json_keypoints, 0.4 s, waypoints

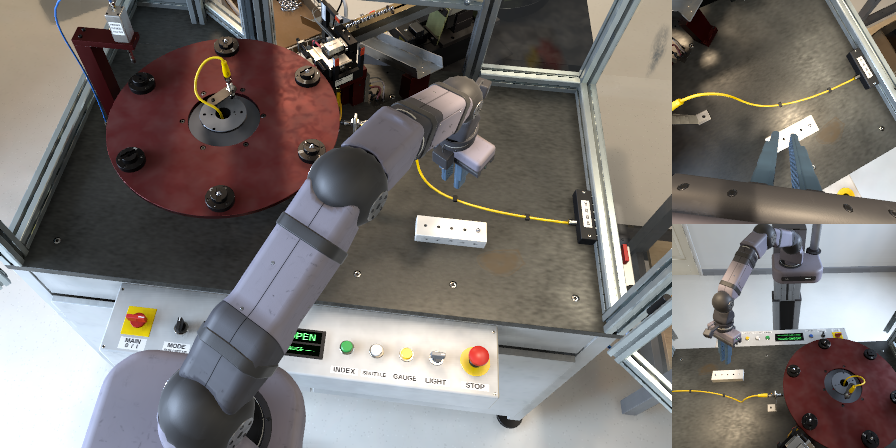R 596 -315 988, 20 -15 -97, -58 -81 0, 18. Camera -92 -160 1907, 52 5 -85, 12 -99 1
{"arm": {"points": [571.5, -297.4, 1104.1, 606.6, -299.6, 987.9, 584.7, -330.1, 987.9]}}

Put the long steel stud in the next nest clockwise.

{"arm": {"points": [556.3, -372.7, 1017.6, 593.4, -377.5, 902.0, 570.9, -407.6, 902.2]}}
